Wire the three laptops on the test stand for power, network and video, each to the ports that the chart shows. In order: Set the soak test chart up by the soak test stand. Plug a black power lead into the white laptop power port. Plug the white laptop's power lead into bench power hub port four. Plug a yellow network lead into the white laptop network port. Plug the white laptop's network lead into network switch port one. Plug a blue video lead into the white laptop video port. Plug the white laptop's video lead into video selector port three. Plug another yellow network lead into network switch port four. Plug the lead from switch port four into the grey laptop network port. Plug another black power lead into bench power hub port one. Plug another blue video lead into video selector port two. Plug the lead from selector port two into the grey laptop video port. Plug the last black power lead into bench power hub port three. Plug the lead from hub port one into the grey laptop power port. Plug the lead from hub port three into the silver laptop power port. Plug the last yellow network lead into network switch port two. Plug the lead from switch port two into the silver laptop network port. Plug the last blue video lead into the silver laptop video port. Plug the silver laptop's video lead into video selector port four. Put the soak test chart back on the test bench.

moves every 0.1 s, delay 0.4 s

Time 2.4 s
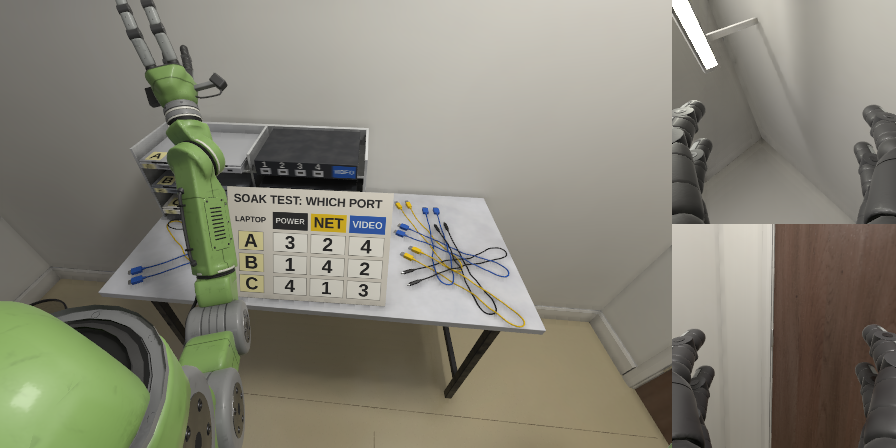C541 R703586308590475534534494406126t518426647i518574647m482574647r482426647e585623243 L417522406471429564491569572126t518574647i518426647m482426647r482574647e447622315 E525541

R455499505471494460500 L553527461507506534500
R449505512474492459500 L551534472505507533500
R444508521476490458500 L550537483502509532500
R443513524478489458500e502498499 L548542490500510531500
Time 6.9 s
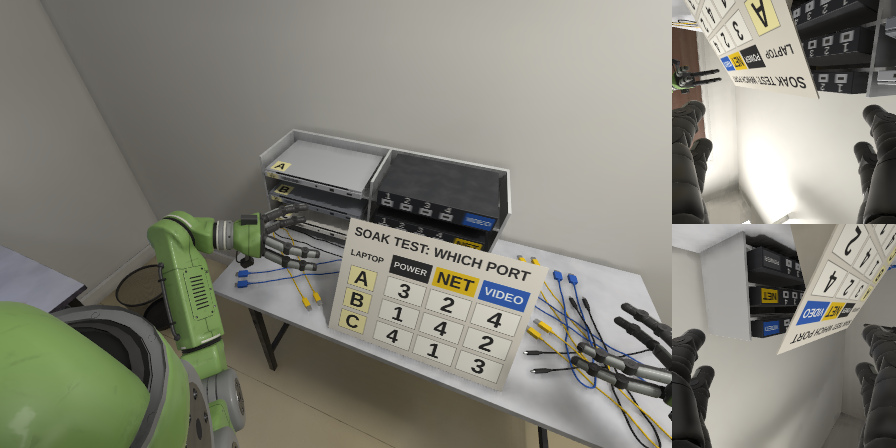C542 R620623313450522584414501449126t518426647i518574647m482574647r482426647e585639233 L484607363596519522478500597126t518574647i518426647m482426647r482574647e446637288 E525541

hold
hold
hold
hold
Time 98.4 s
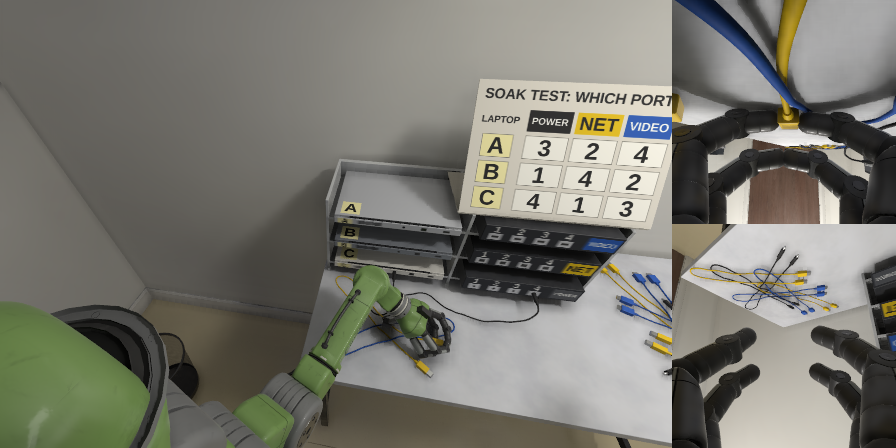C541 R666603279553566554428501569045t518470646i518531646m482531646r482469647e592625232 L567675336574562474535498594011t518517629i518490630m482495632r482505632e478642288 E525541

hold
hold
L499502496
L499499496
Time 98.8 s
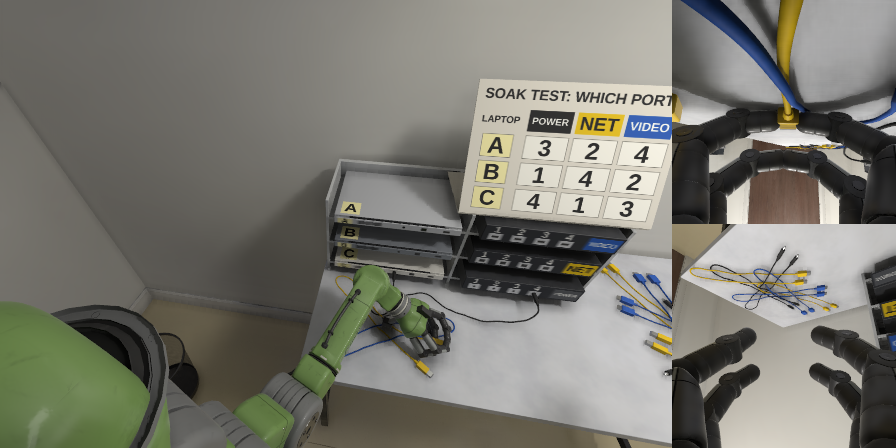C541 R666603279553566554428501569045t518470646i518531646m482531646r482469647e592625232 L567675336574562473535498594009t518515629i518490630m482495631r482505631e478641288 E525541

L500495497
L500490498
L500486499t500486493i500521486m500522484r500478484
L499485499
L498488499
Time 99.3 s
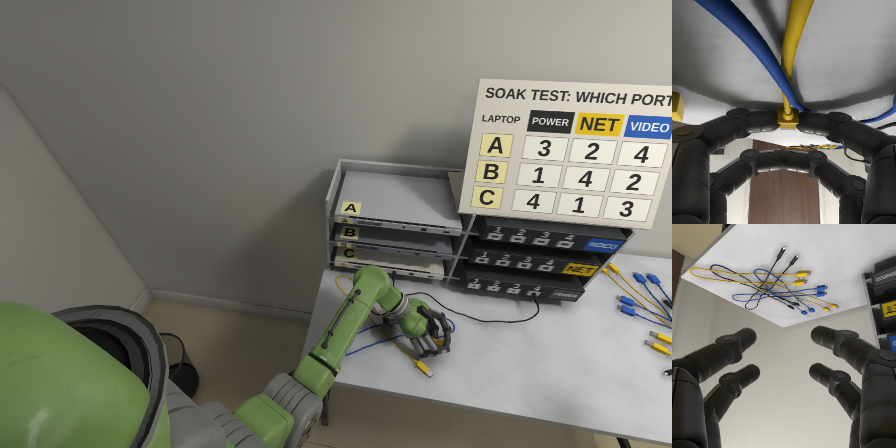C541 R666603279553566554428501569045t518470646i518531646m482531646r482469647e592625232 L567675336574562473535499594009t518515629i518490630m482495631r482505631e478642288 E525541

hold
hold
hold
L499499502500496500500
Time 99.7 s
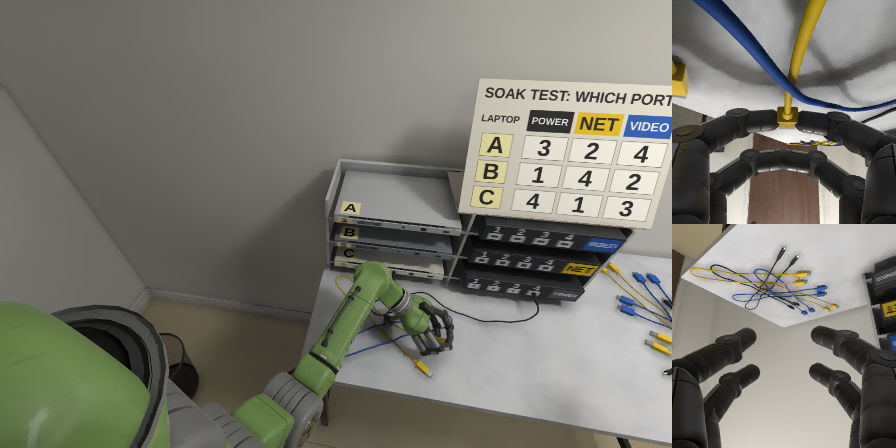C541 R665603279553566554428501569045t518470646i518531646m482531646r482469647e592625232 L567670335574561473535499594009t518515630i518489631m482495631r482505631e478641288 E525541

L498498504500491500500
L495498506500483500500
L493497508500477500500
L492496510500473500500e485513474
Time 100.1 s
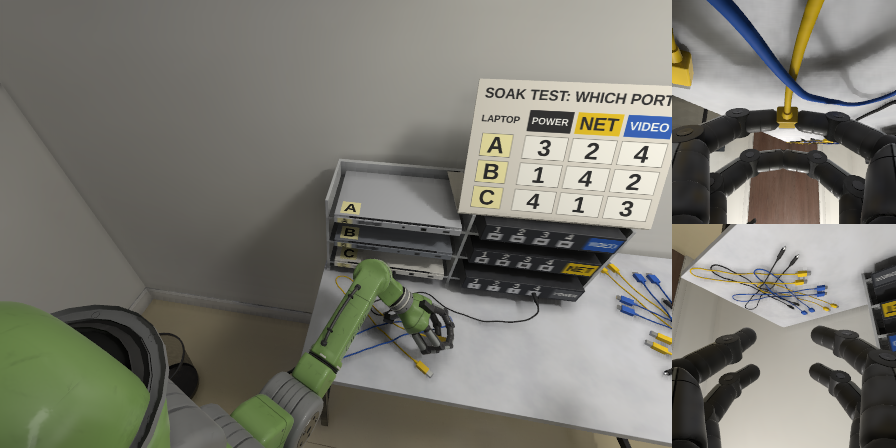C541 R665603279553566554428501569045t518470646i518531646m482531646r482469647e592625232 L567669335574561473535500594009t518514630i518489631m482495631r482505631e478641288 E525541

L492495511500471500500
L491496511500470501500
L491496512501470501500
L491497512501470500500
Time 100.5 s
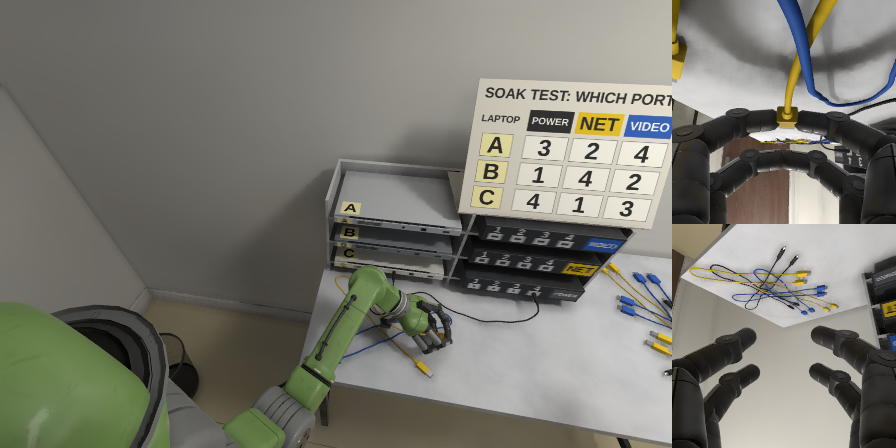C541 R665603279553566554428501569045t518470646i518531646m482531646r482469647e592625232 L566668338578562490513500599009t519514630i518489631m482495631r482505631e474644282 E525541

L492496511500470500500
L491496511500470500500
L491496511500470501500
L490496511500470501500
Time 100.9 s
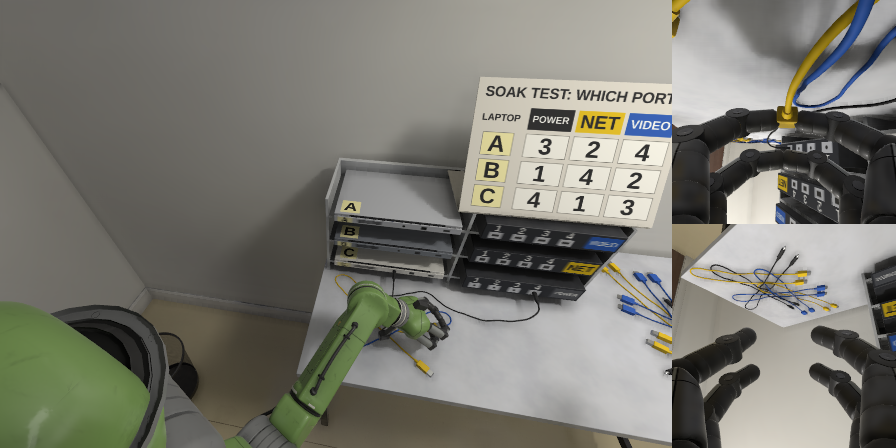C541 R666602279553566554428501569045t518470646i518531646m482531646r482469647e592625232 L562666345574563523470500595009t519514630i518489631m482495631r482505631e469646272 E525541

L490495511500469501500
L489496510500469500500
L490497511500470500500
L492500515500474501500
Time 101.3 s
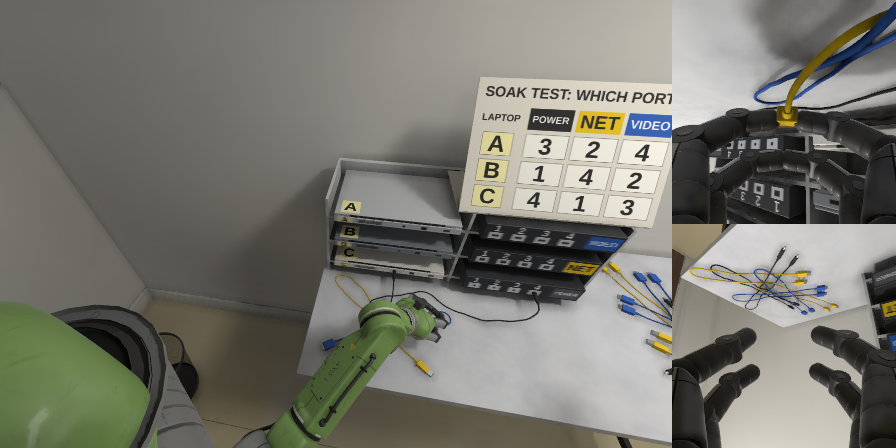C541 R666602279553566554428501569045t518470646i518531646m482531646r482469647e592625232 L558664351557563552433500574009t519514630i518489631m482495631r482505631e467646267 E525541

L494504520501479501500
L498511528501487500500
L501515532502493500500
L501513528502497500500
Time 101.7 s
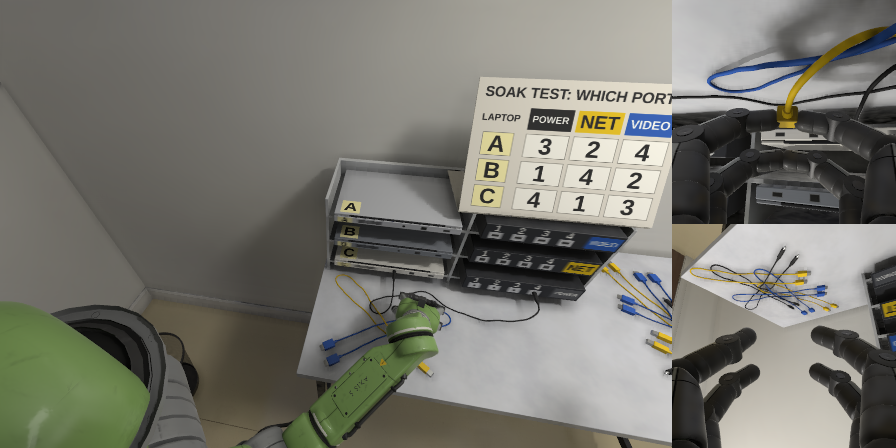C541 R665602279553566554428501569045t518470646i518531646m482531646r482469647e592625232 L553663357529564571407500538009t519514630i518489631m482495631r482505631e473645269 E525541

L501509520
L500505510
hold
hold
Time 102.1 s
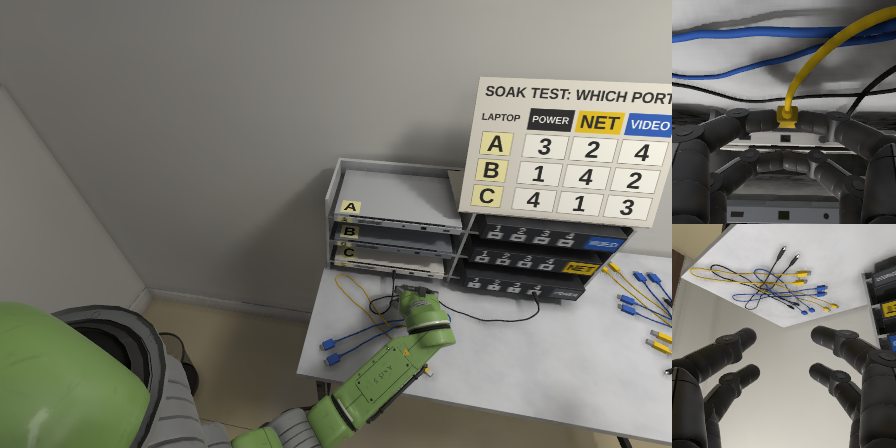C541 R665602279553566554428501569045t518470646i518531646m482531646r482469647e592625232 L551666367514563577402500518009t519514630i518489631m482495631r482505631e481643275 E525541

hold
L500497503
L501496506501501499500
L502494509
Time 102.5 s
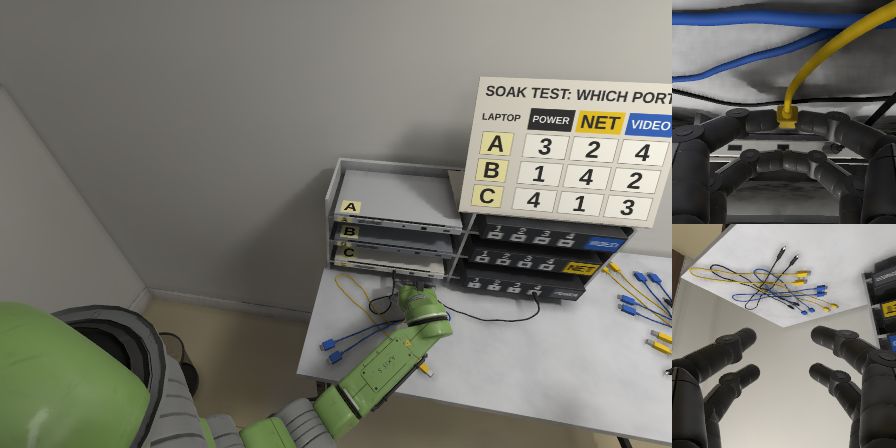C541 R665602279553566554428501569045t518470646i518531646m482531646r482469647e592625232 L552670374512562578401499516009t519514630i518489631m482495631r482505631e483642278 E525541

L501494510
L501493509
L501494508
L500496506
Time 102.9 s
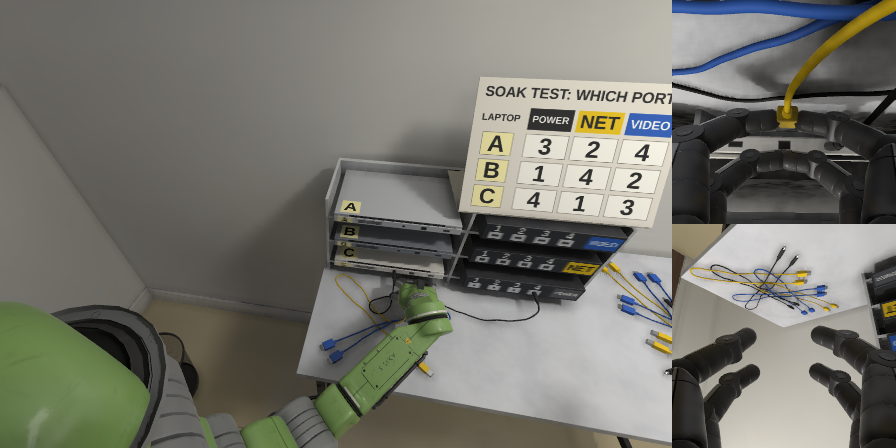C541 R665602279553566554428501569045t518470646i518531646m482531646r482469647e592625232 L553669375513561578401500517009t519514630i518489631m482495631r482505631e484642279 E525541

L499498504
hold
hold
L499499500
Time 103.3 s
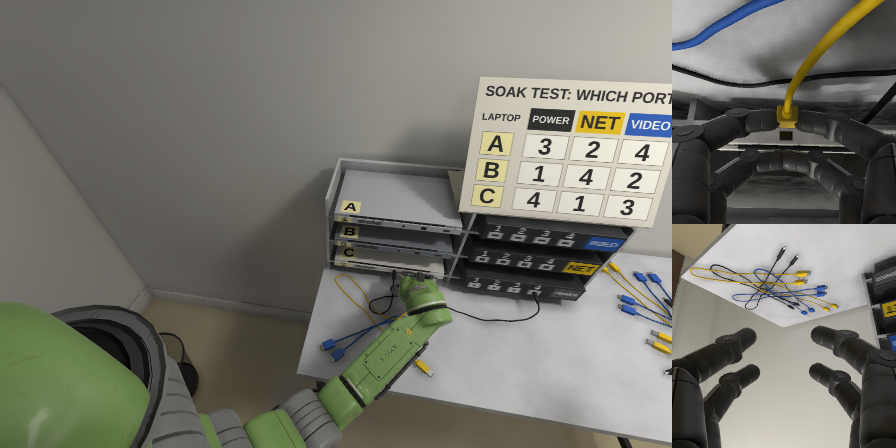C541 R665602279553566554428501569045t518470646i518531646m482531646r482469647e592625232 L554667379513561578401500517009t519514630i518489631m482495631r482505631e486640281 E525541

hold
L499498500
L499496500
L499494501499501499500
L500494502
L500496502
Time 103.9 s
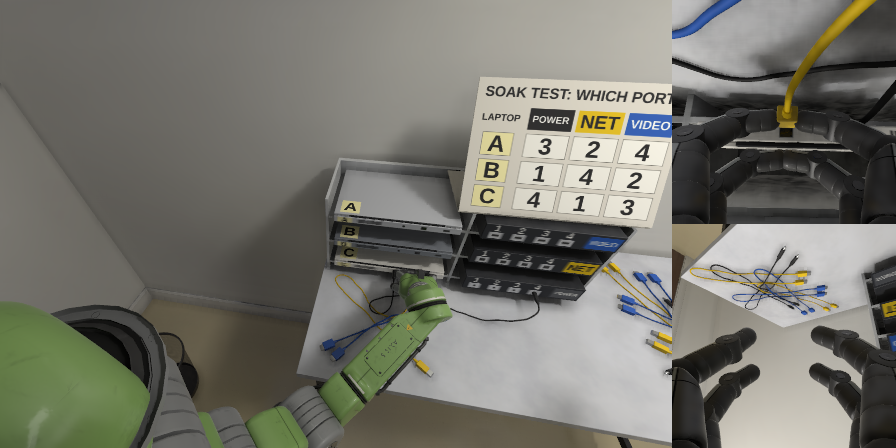C541 R665602279553566554428501569045t518470646i518531646m482531646r482469647e592625232 L554666381514561578401500517009t519514630i518489631m482495631r482505631e486640282 E525541

L500498502
L500500503
L500500504
L499499504
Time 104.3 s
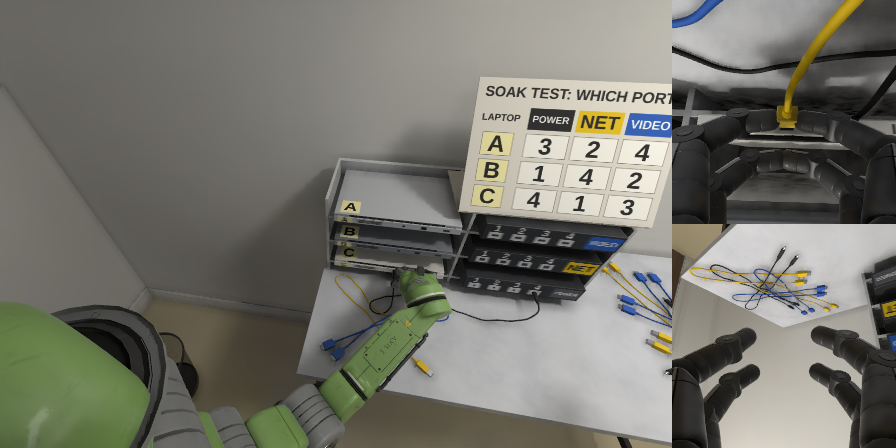C541 R665602279553566554428501569045t518470646i518531646m482531646r482469647e592625232 L554664381515562577402501518009t519514630i518489631m482495631r482505631e486640283 E525541

L499498502
hold
hold
Lt500482488i500527480m500527478r500473478
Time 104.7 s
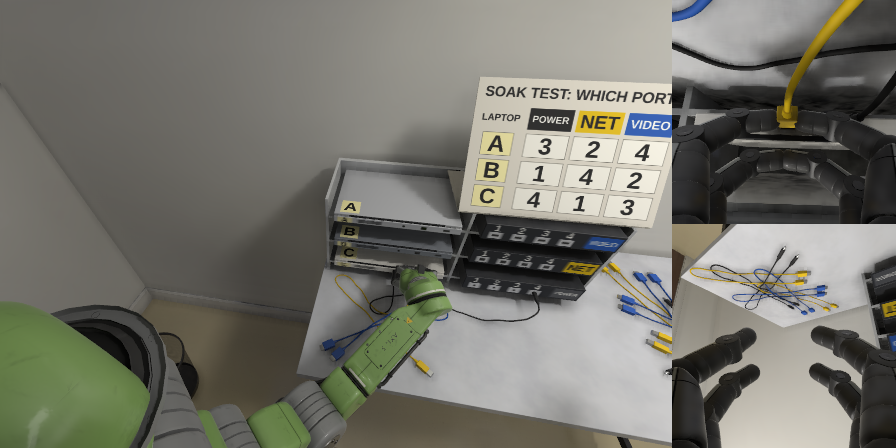C541 R665602279553566554428501569045t518470646i518531646m482531646r482469647e592625232 L554664383514562577402501518009t519514630i518489631m482495631r482505631e487639284 E525541

L499498501t500481487i500528478m500528476r500472476
L499498503
L499498504
L499499505
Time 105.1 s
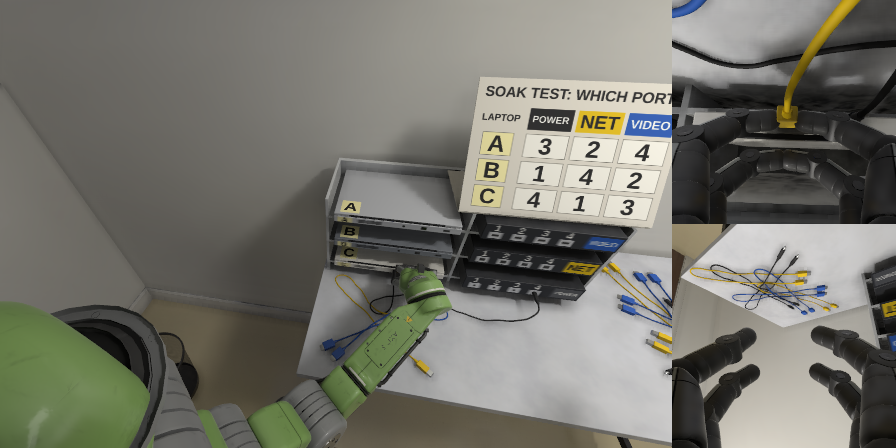C541 R665602279553566554428501569045t518470646i518531646m482531646r482469647e592625232 L554664383515562577402501518009t519514630i518489631m482495631r482505631e487639284 E525541

L499499506
L500499506
L500498507
L500499508
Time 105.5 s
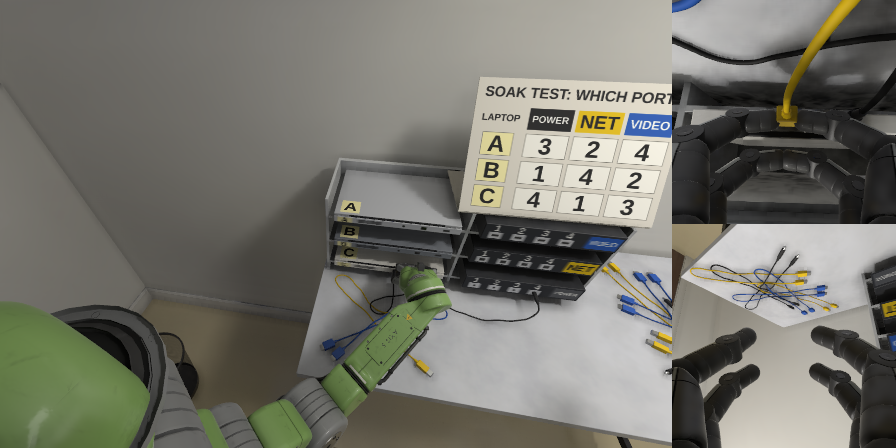C541 R665602279553566554428501569045t518470646i518531646m482531646r482469647e592625232 L555664384515562577402501518009t519514630i518489631m482495631r482505631e488639285 E525541

L500500509
L500501509
L501501507
L501500506
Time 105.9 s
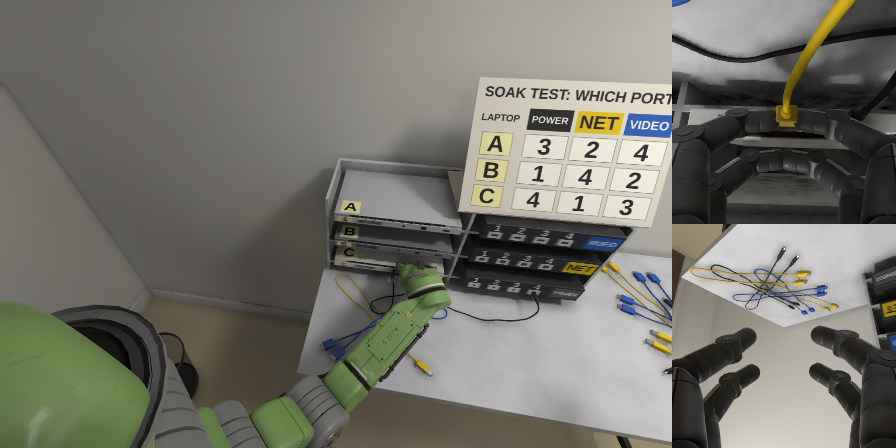C541 R665602279553566554428501569045t518470646i518531646m482531646r482469647e592625233 L555664386514562577402500518009t519514630i518489631m482495631r482505631e488638286 E525541

L501499506
L501498506
L500497506
L500498504
